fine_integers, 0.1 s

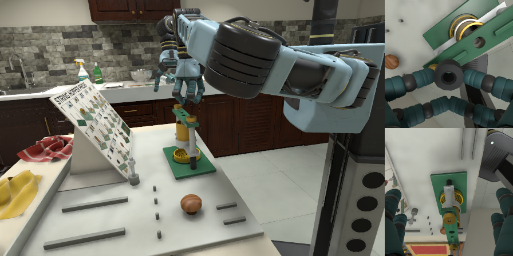R 528 -71 241, -10 24 -97, -92 -38 0, 112, tips 18 -66 131, 19 66 131, -19 66 131, -19 -66 131. L 420 137 219, -1 1 -100, -13 -99 -1, 24, tips 19 20 108, 19 -20 108, -19 -5 108, -19 6 108. Base. Camera 295 754 377, 19 -92 -34, -98 -18 -4
52781,-7062,24056,-24771,16534,3247,11170,1815,-6626,13107,1857,6591,13098,-1857,6600,13093,-1857,-6600,13081,42037,13719,21858,-31228,2055,93,2426,1851,1996,10815,1857,-2050,10836,-1857,-549,10783,-1857,588,10772,0,0,0

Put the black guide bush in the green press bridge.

52774,-7071,24063,-24766,16527,3236,11170,1808,-6622,13111,1857,6583,13104,-1857,6561,13099,-1857,-6561,13087,43194,9794,20903,-31369,1103,-16,976,1851,1549,10610,1857,-1296,10455,-1857,3,10413,-1857,38,10405,-3,-1,0
